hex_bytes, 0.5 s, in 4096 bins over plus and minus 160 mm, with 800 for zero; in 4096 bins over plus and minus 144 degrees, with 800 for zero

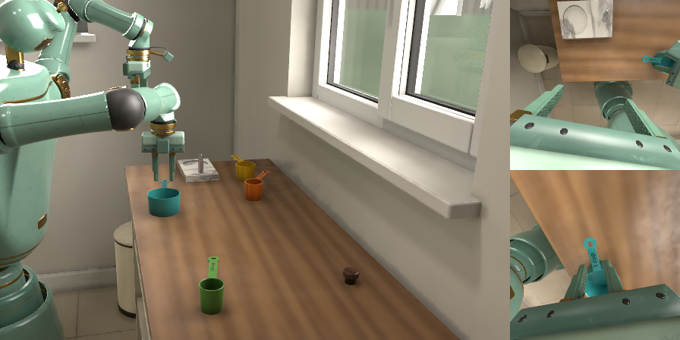R -235 462 1374, 0 100 0, 99 0 13, 30. L -333 296 1574, 0 100 0, 2 0 -100, 110. Base. Camera 541, 1 30 95, 100 -3 0

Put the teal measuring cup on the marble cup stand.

7FF7EE9147F77FE7FCBA9800800800800800800000800800800
